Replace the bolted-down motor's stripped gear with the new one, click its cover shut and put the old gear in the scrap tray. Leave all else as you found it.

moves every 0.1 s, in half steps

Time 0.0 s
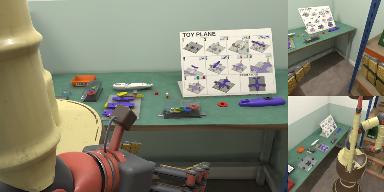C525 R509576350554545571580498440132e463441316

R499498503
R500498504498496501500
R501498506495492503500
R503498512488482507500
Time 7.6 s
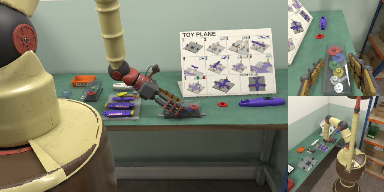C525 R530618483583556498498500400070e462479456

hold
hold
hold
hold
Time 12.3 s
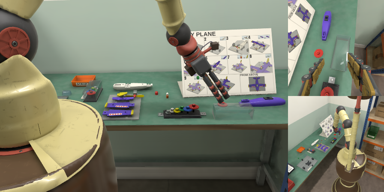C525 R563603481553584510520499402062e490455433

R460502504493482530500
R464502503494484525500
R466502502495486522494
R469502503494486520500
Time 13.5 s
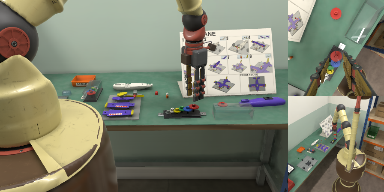C525 R543604484503600501551499414040e495453435

R490496499497496507500
R494496499
hold
hold
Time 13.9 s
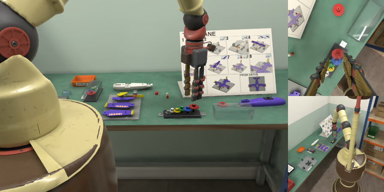C525 R542604485500600500553500415040e495454436

R502504499500500500484
R506512499
R508524498
R508528498
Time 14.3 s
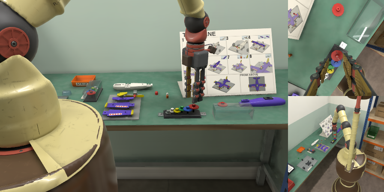C525 R543607485500600499553500415040e497456437

R503528498
R501522497
R499516498
R499510498
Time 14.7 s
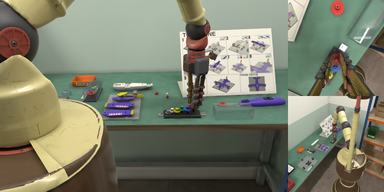C525 R544613485500600499553500415024e499460438

hold
hold
R498496497500500500476
hold
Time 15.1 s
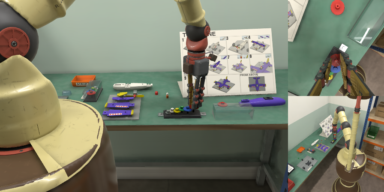C525 R544614485500600499553500415024e499461439

hold
hold
R497496499
hold
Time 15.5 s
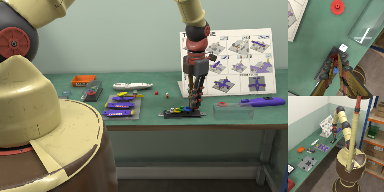C525 R544614485500600499553500415008e499461439

hold
hold
hold
hold
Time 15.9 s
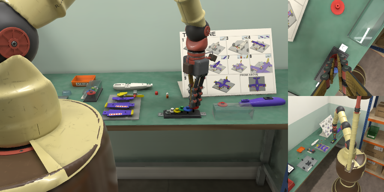C525 R544614485500600499553500415007e499461439

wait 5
R497496499
hold
hold
R497484499
R494470499
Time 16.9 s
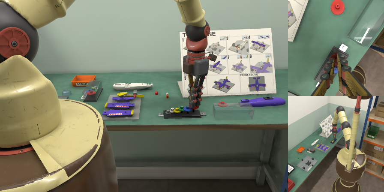C525 R544613485500600499553499415007e499461439

R481450500
R461440501
R427454503
R397480505500500500500
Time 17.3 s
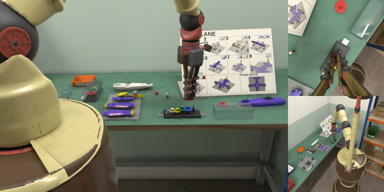C525 R536604485500600500553500415007e492452436

R381496505
R381498505
R383498504
R386504502
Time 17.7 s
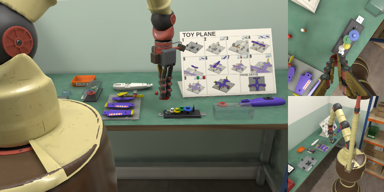C525 R512604487501600499553499415007e479446440

R412530502
R442560501
R471574499
R490562499
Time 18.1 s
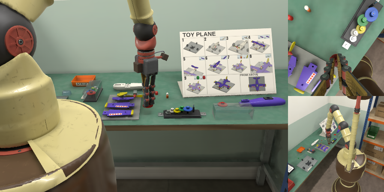C525 R498614488500600499553499415007e475451447

R499542498
R500524496502500499517
R498508497
hold
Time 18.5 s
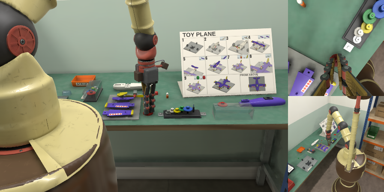C525 R498621487500600499553500415007e477456450

hold
hold
hold
hold
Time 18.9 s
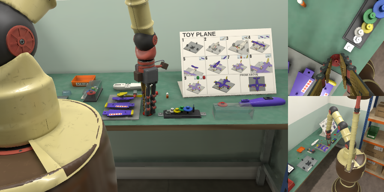C525 R498621488500600500553500415024e477456450

hold
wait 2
R499486498
R499472498
R499448498
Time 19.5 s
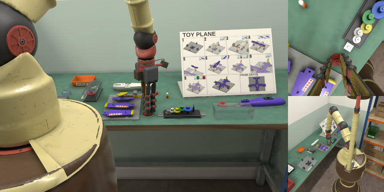C525 R498619488500600500553500415024e476454449

R503430498
R531424504500504500500
R563432511500508500506
R590448517500512500500
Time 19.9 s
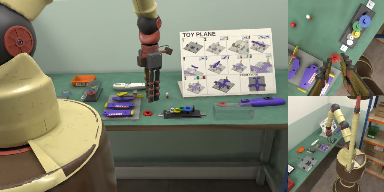C525 R504605489500600500550500414024e476446442

R603462519498514501500
R609476520500516500500
R610482522500516500500
R608490518499514498500
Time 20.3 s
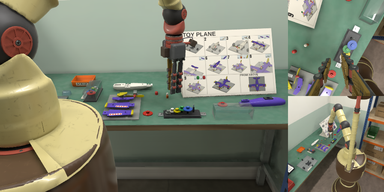C525 R527600493499600500541500409030e486450439

R610494519501514497500
R610500519501516497500
R609506517502516499500
R608518518501514497500
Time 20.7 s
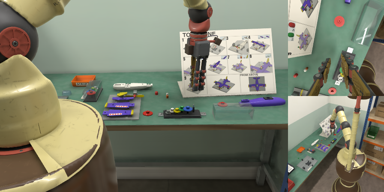C525 R550601497499600499531500405030e497461440

R603526519501514497500
R589530515501512497500
R574526513502510499500
R552518508501508497500
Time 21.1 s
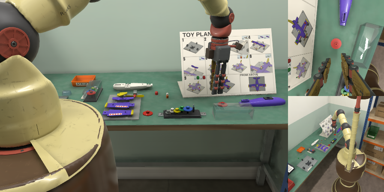C525 R569607501499600499523499403030e507476442

R532508506
R513502502
hold
R498496497502500499500
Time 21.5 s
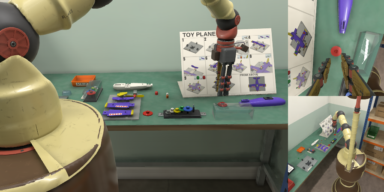C525 R574609502500600499521499402030e510480442

hold
hold
R503504501500500500494
R507514500
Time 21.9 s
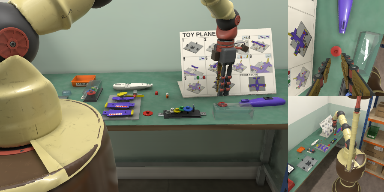C525 R574609502500600500521500402030e510481442

R514530501
R517542501502500499504
R510542501
R502534499
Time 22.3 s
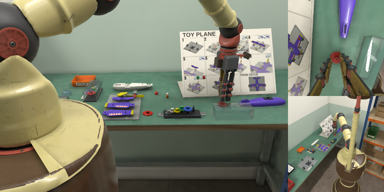C525 R577618502499600500521500402024e513489443

R498520497
R498512497
R499504498
hold
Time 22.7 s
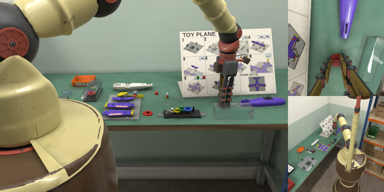C525 R577622502500600500521500402024e513492444

hold
R496494498500500500476
hold
hold
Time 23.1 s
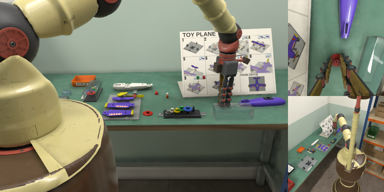C525 R577621502500600500521500402021e513492444

R499496498
hold
hold
hold
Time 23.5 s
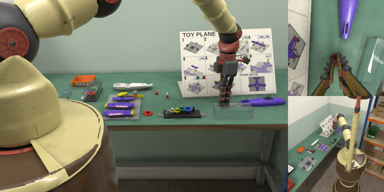C525 R577622503500600500521500402007e513492444

hold
hold
hold
R498484497
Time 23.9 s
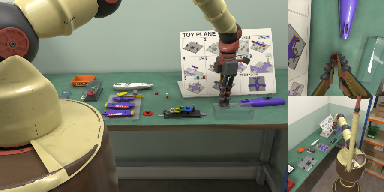C525 R577621502500600500521500402007e513492444

R498470497
R496444498
R490426495
R471416483500492500500
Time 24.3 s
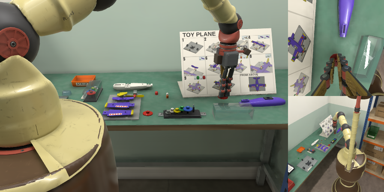C525 R576610502500600500521500402007e511484442

R446420470500484500500
R420440458498476501500
R404464451498472501500
R398492445498470501500
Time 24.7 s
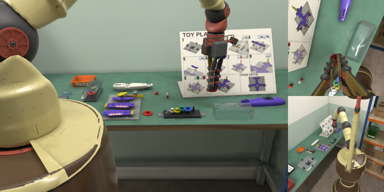C525 R560600493501600500538500407007e503464438

R399506447499470503500
R415526454499476503500
R436536464498482501500
R463538478498490501500
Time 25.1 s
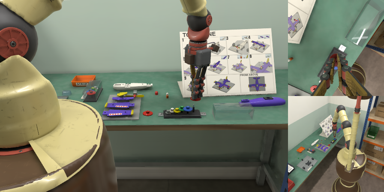C525 R544606485501600500552500415007e497457436

R485528491
R495514496
R498502497500498500500
hold
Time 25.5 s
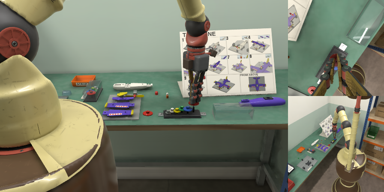C525 R543610485500600500553500415007e497458437

R497494499500500500500
hold
R499498498
R500500496
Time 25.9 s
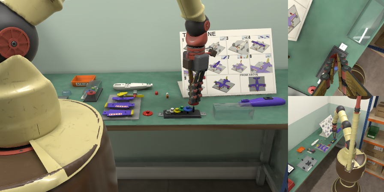C525 R543610485500600499553499415007e497458437

R500502496
R498504497
R497508499
R497508499
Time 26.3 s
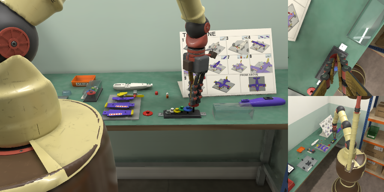C525 R544611485500600499553499415007e498459437

R499508498
R498508497
R498508497
R496506498
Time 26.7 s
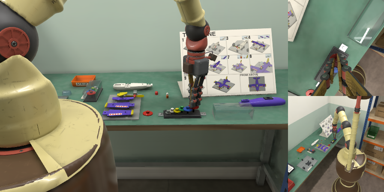C525 R544614485500600499553500415007e498461438

R497502499
R496502498
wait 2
R498498497
R498496497500500500520
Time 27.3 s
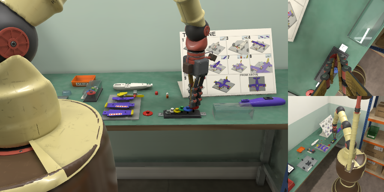C525 R544614485500600500553500415007e498461438

hold
hold
hold
hold
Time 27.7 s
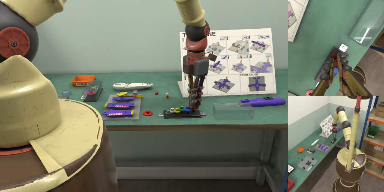C525 R543614485500600499553499415012e498461438

hold
hold
hold
R497494499
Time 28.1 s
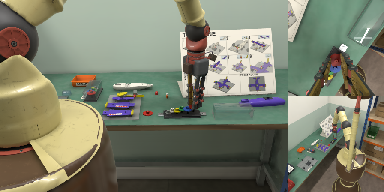C525 R543614485500600499553499415027e498461438

R497484499
R499472498
R505456497504504495500
R511450495507508489506
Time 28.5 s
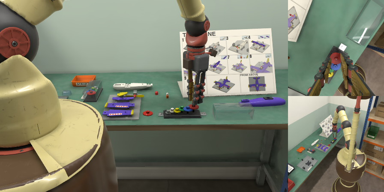C525 R544608485502600501551500414027e497458437

R522460494510512482500
R529482489513516476512
R533494489513520471500
R535492492513520468516
